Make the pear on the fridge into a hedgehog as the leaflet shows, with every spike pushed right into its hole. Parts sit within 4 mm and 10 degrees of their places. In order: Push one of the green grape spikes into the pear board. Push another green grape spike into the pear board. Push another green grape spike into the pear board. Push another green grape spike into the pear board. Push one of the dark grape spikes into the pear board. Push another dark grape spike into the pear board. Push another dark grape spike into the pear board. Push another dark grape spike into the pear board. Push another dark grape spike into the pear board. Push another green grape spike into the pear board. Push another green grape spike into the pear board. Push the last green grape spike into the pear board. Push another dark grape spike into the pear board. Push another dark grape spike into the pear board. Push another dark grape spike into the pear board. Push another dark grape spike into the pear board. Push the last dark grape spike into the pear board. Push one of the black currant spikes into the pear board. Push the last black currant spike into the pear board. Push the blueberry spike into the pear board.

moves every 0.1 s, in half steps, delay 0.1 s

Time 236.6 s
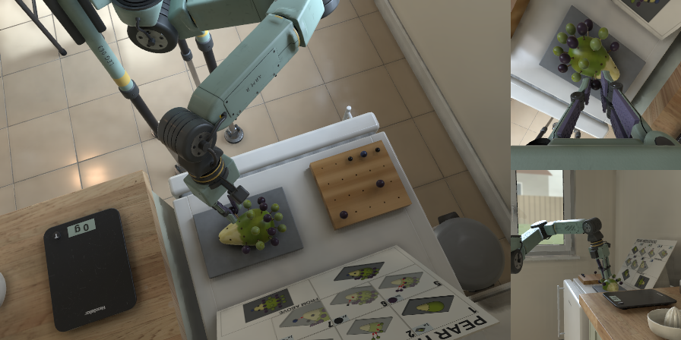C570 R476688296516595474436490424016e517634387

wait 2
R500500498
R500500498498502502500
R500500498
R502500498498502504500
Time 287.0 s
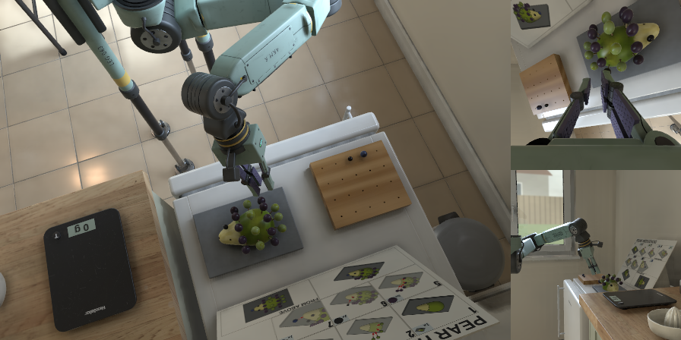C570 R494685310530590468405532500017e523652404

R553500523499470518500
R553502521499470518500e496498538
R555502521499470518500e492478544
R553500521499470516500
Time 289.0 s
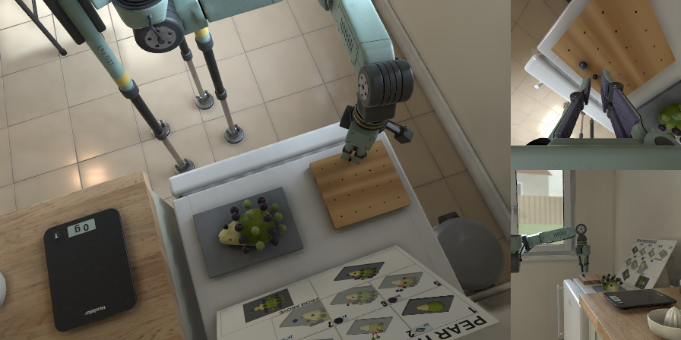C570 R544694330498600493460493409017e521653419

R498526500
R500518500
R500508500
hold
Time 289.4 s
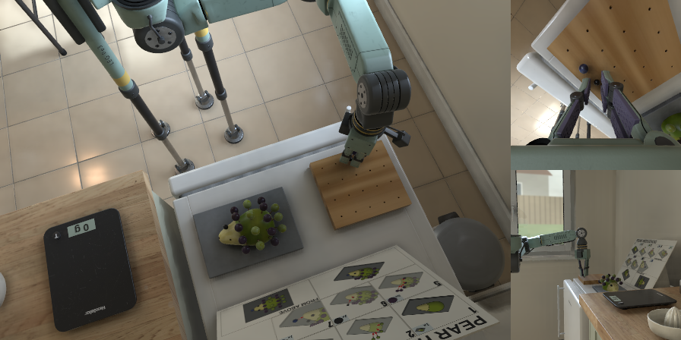C570 R544700330498600494462493408017e522656419

hold
R500500500
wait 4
R498502498
R498504498
R498506500
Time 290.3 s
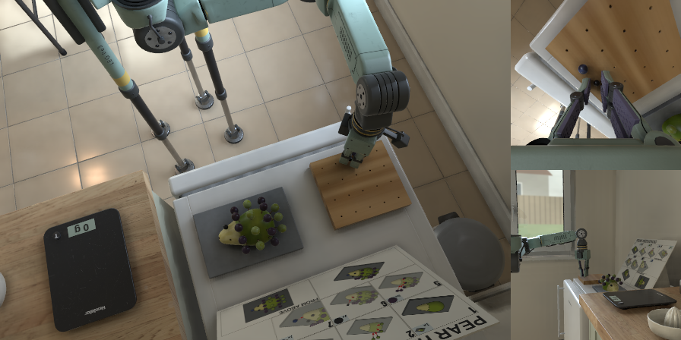C570 R543700329498600494462493408017e522656419

hold
hold
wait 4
R500500500500500500490
hold
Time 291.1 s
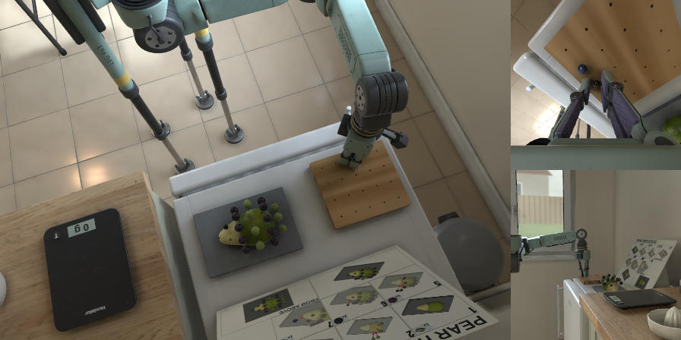C570 R543701330498600494462493408017e522656419

hold
hold
hold
hold
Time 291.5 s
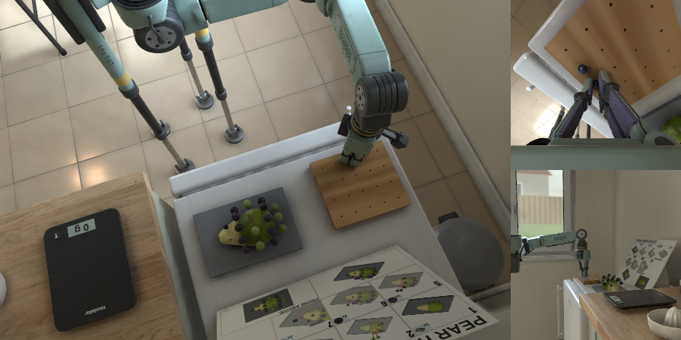C570 R543701330498600494462493408008e522656419

hold
R500500500500500500497
hold
hold
hold
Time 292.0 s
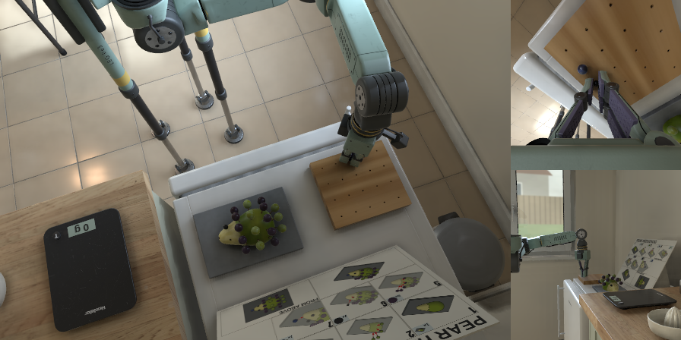C570 R543701330498600494462493408008e522656419

hold
R498492502
R498482502
R498464500502500500500
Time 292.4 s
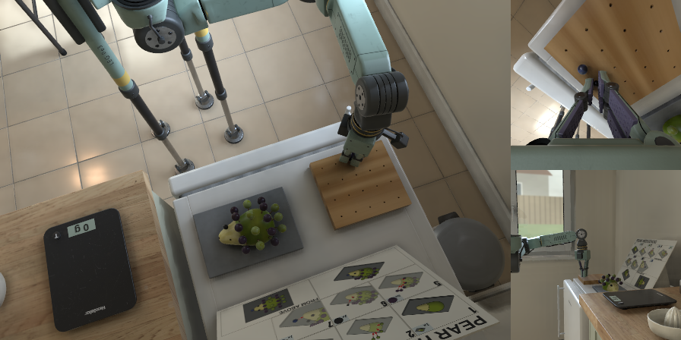C570 R543700330498600494462493408007e522656419

R496450494504498500500
R485444479510498498500e494432464
R468448466516498497500
R452450458518496495500e491434432
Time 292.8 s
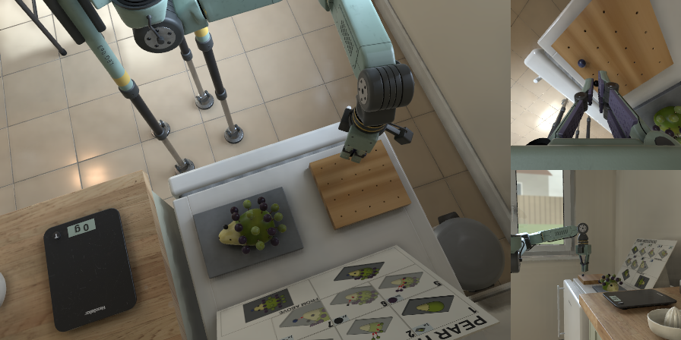C570 R542691328498600497463497407007e521648415

R442458451518496495500
R436464449518496495500
R434470447516496495500
R433478443516498495500
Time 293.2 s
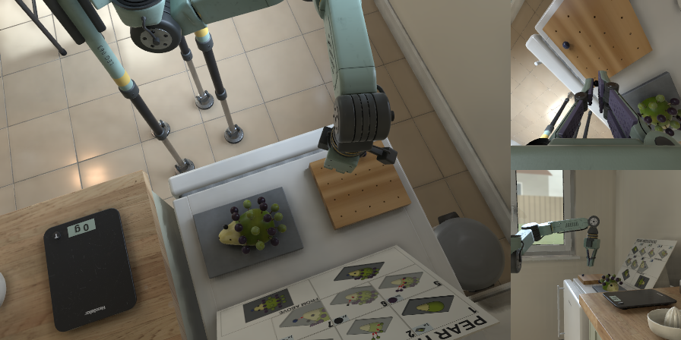C570 R530681318502599511466511407007e519636400

R433488441516498497500
R435494443514496497500
R434496447514496495500
R432498447514498495500
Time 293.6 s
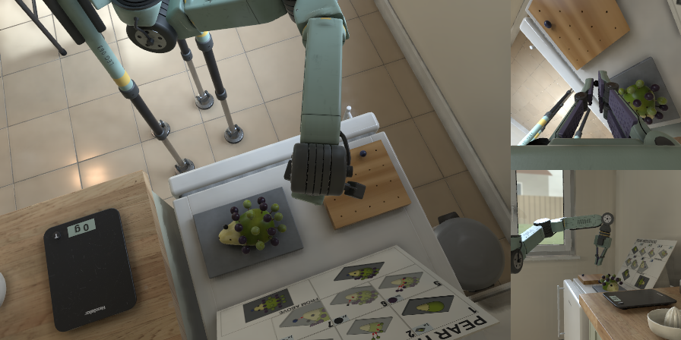C570 R515678305505597523469523408007e514631381

R433500443514498495500
R433502441514498495500
R433502439514496495500e446496407
R433508441514496495500e434486411
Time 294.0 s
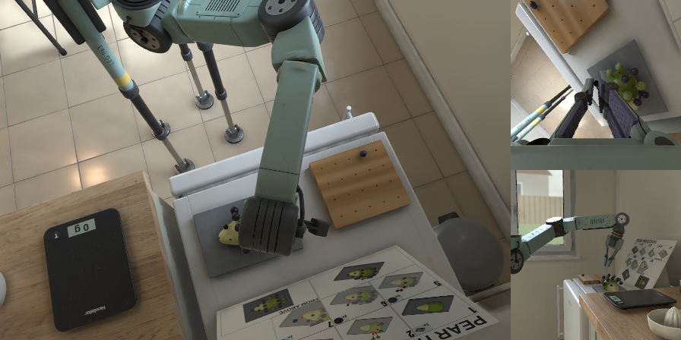C570 R501678293508594534472535411007e507630361

R431512443516498495500e422482414
R429516445516498493500e414482416
R430520449516498493500e408486420
R440526459514498493500e409496430
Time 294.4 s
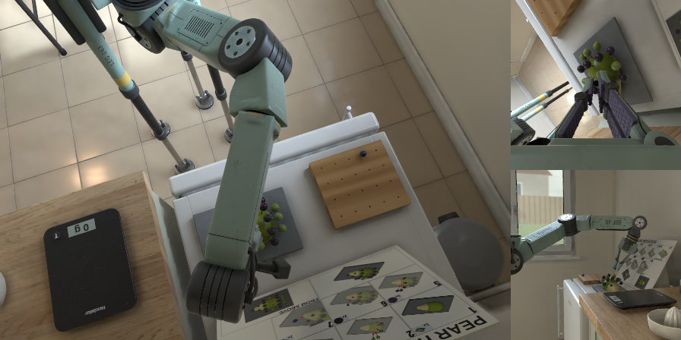C570 R486680280511588546475547415007e490627342

R449530468514496495500e413504440
R463536482514496495500e434510455
R474538497512498495500
R492536510508500496500
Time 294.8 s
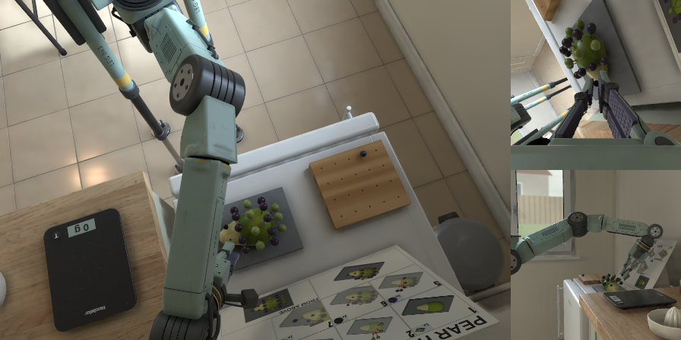C570 R474687273513581557480558421007e472628328

R501530516504500498500
R505520516e522504509
R503512512
hold
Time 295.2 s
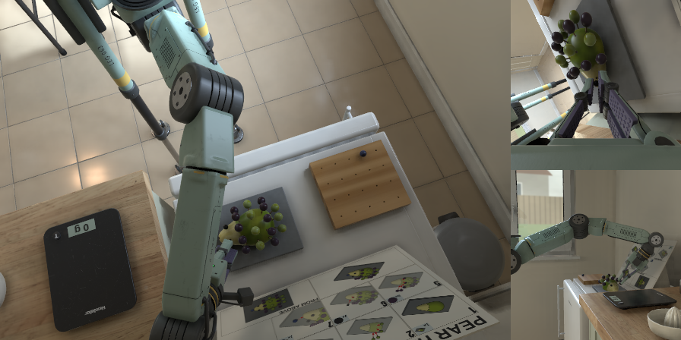C570 R474693276515579560481562424007e474630328

R500502500
hold
hold
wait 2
R500502502500500498500
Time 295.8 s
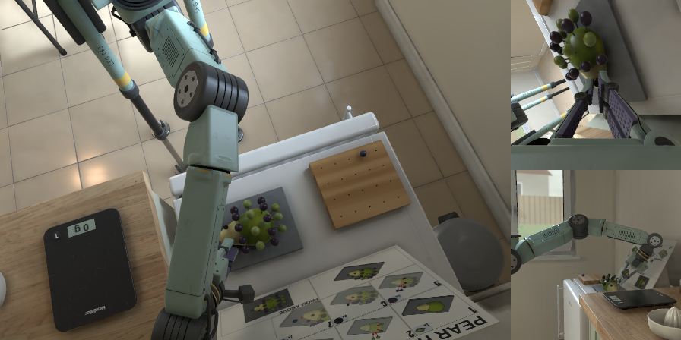C570 R474694277515579560481561423007e475630329

R498502502498502498500
R498502500498504498500
R498502500496504496500
R496504500496504496500
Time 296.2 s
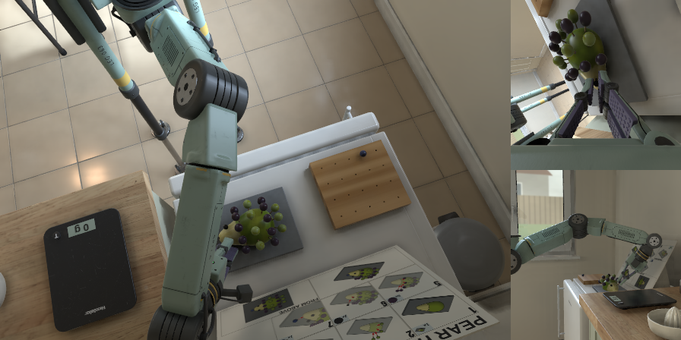C570 R473694277517579559481561423007e475629329

R498502502496504496500e508500504
R498502502498504496500
Re510506502
R500502500
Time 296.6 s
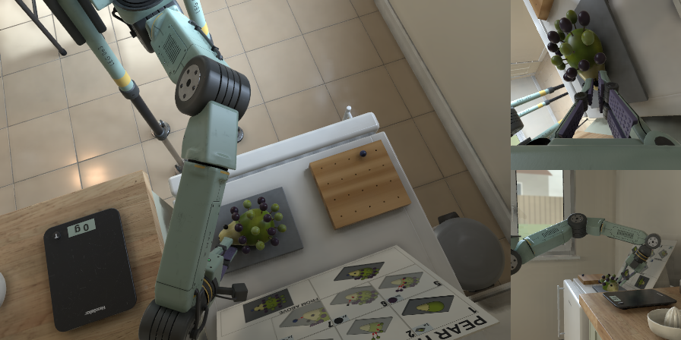C570 R473695277521580556481560422007e475629330

R500502502
hold
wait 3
R502500500
hold
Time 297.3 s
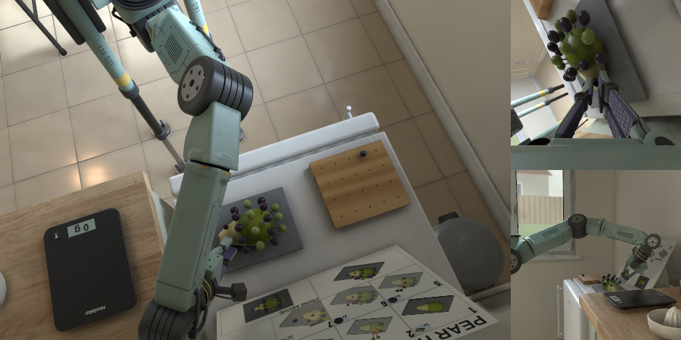C570 R473695277521580556481560422007e476629330

R504500500
R504500500
R504500502
hold
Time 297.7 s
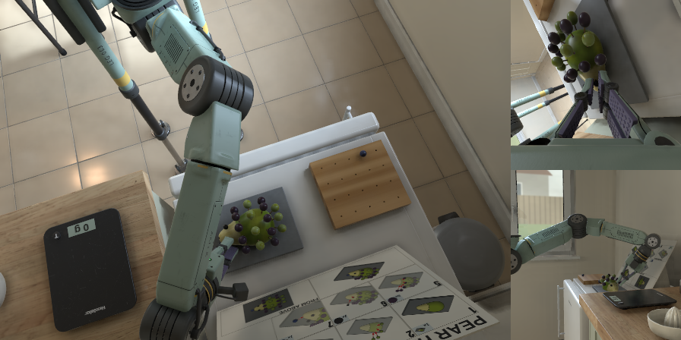C570 R474695277521580556481560422007e477629330

R500502504498500500500
R500506504
R502506506
R504508508
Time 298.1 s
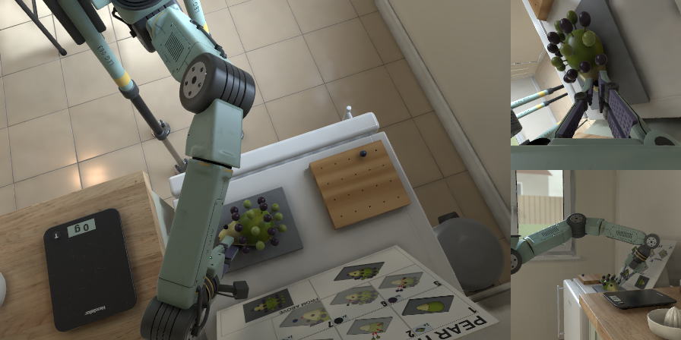C570 R474696278521580556481559422007e477628331

R504508506
R504508506
R504510508
R504508508
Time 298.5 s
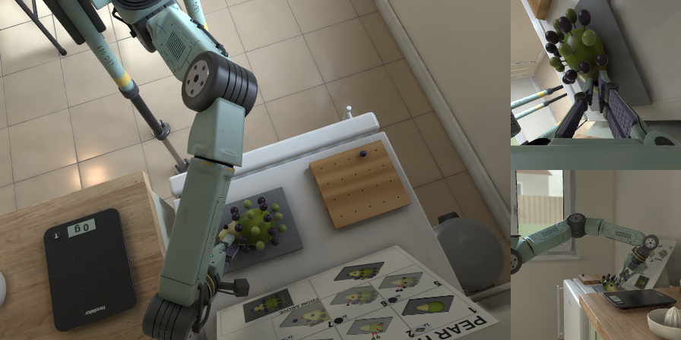C570 R474697279521580556481559422007e478628332

R504506506
R504508506
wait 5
R502506506
R502504504
R502504502
R502502502
hold
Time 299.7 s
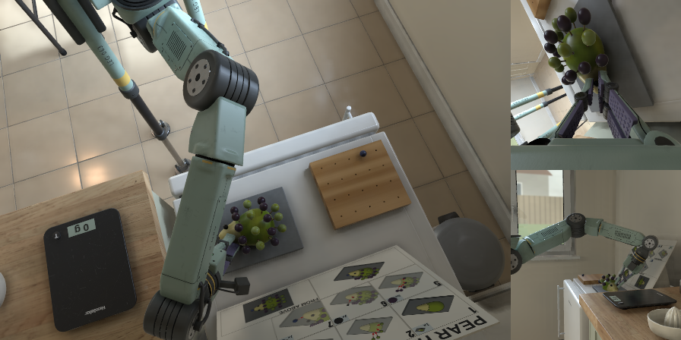C570 R474697279521580555481559422007e479628332

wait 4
R502502500500502498507
hold
R502502500500500500500
hold
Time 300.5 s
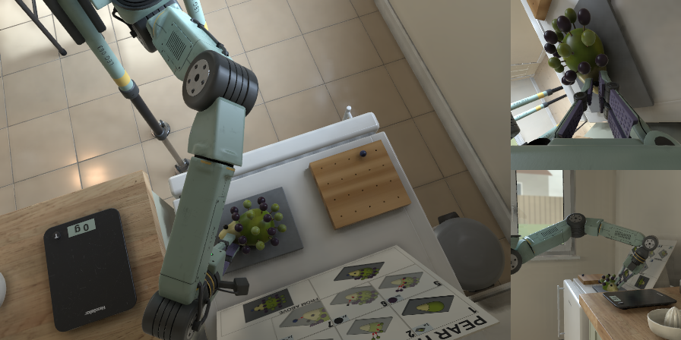C570 R474698279522580555481559422011e479628332

R498498500
R498496498
R498494494
R496492492
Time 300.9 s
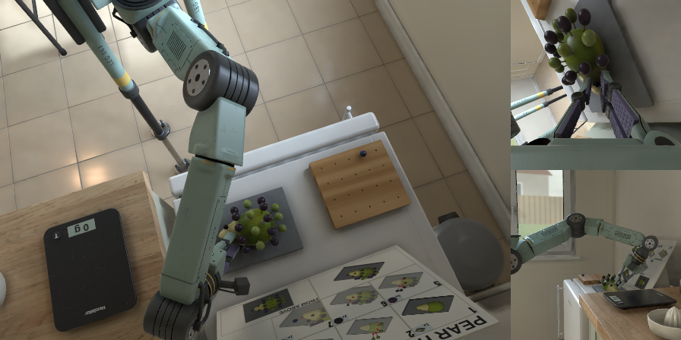C570 R474697279522580555481559422014e479628332

R494490492
R494486490
R496486492
R498488494
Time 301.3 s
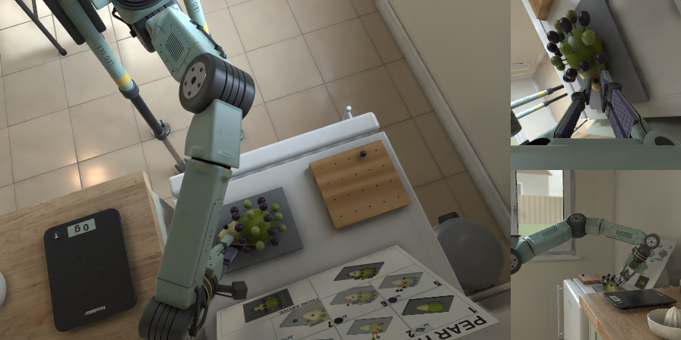C570 R473695277522580555481559422014e477629331

R500494496
R500498498
hold
hold
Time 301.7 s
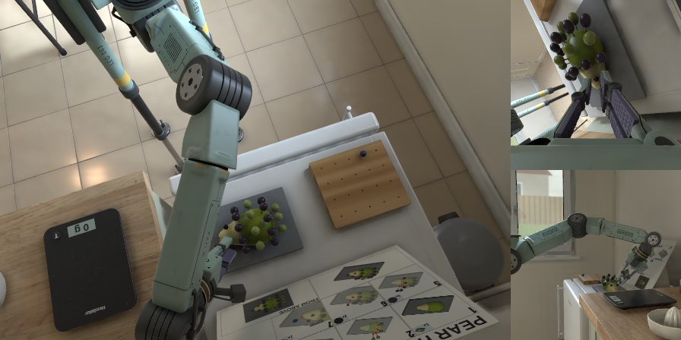C570 R473693276522580555481559422014e476629330

R498494496500500500508
R498484492498498500500
R502472490492494500500
R510462494488490499500
R528458507484486499500
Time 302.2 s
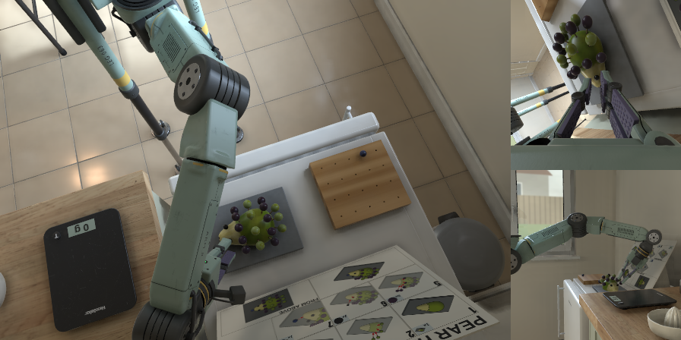C570 R473690275521582554482557420014e475627330

R545460522482484501500e550468554
R560466537480484501500e565472569
R570472545482484501500e568476579
R568478545484484503500e564484577
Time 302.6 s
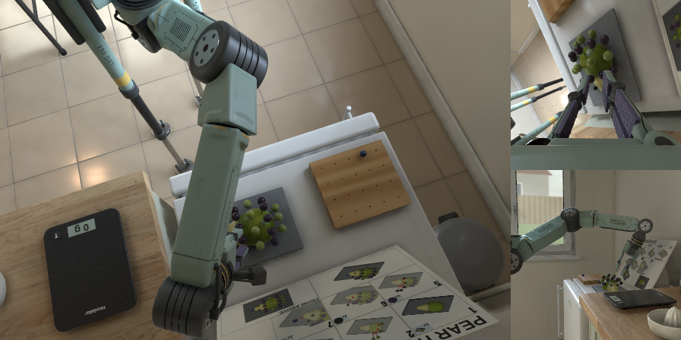C570 R482682279515588544492546412022e484620341

R566484545484484503500e559492575
R566490549486484503500e556498579
R566494553486484503500e562514579
R566496553486484503500e566532579
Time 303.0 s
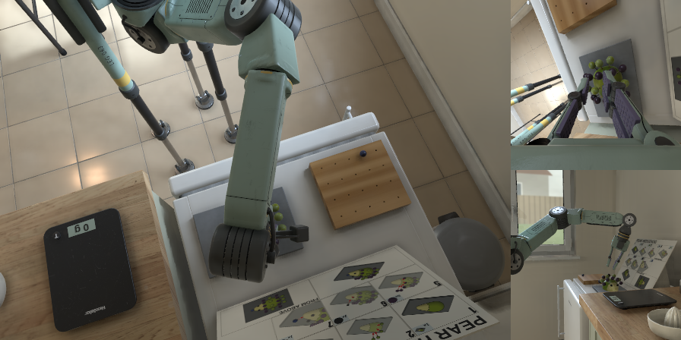C570 R496678290509593534502534406022e498618359

R564500549488486503500
R566504551488486503500
R568506553488486503500e536522576
R570508551488486503500e539538572
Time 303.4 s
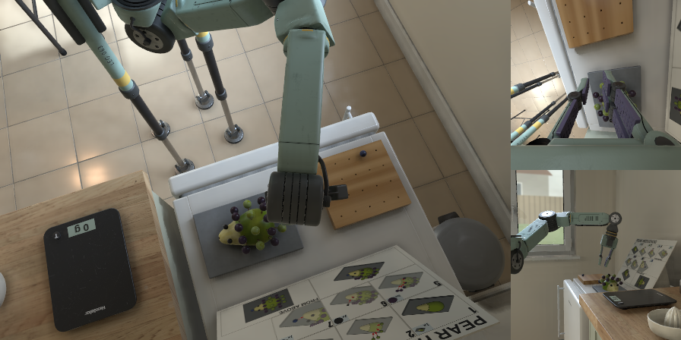C570 R510678301503597525512524404022e509622376

R570512547488484505500
R566512549488484505500
R564512553488486505500
R564516553488486505500
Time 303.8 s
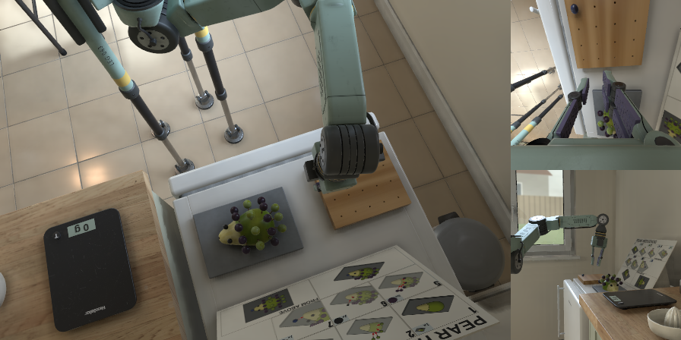C570 R526680312498599515522515404022e515628392

R566520551488484505500
R568524549488482505500
R566528545488482507500
R562534543488482507500
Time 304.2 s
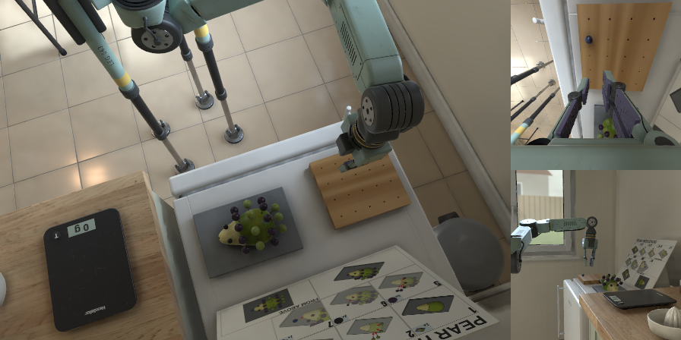C570 R539684323492600505533508406022e517632406

R550536536488484507500
R535536526490486506500
R519538515492488506500
R508536506
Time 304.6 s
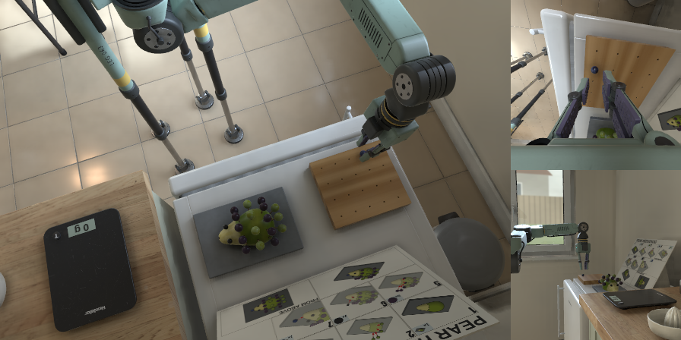C570 R551692331486599495544502410022e519640415

R502532502
R500524502
R500518504
R500508502
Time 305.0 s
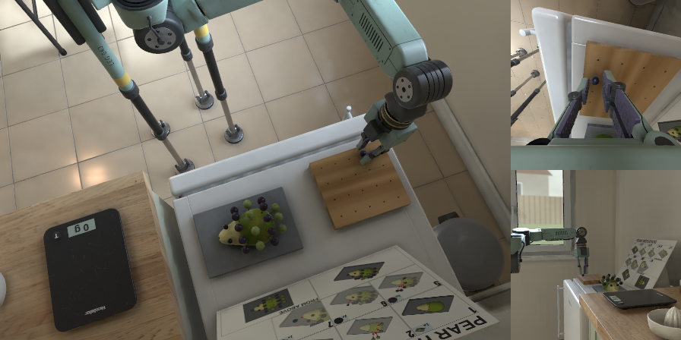C570 R552699332485599493547501412022e520643417

hold
hold
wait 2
R498502500
R498504500
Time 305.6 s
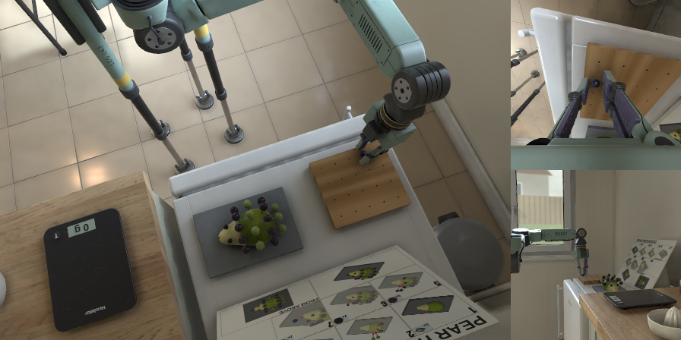C570 R552700332485599493547500412022e520644417

R498504500
R498502498e502510502
hold
R500502500
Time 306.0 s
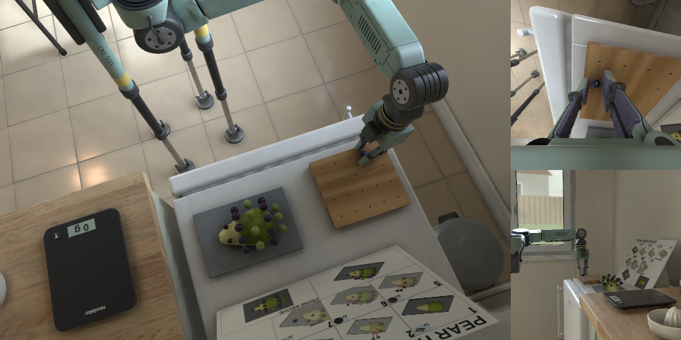C570 R551700332485599492547500412022e520645417

hold
hold
hold
R500500500498500500488
hold
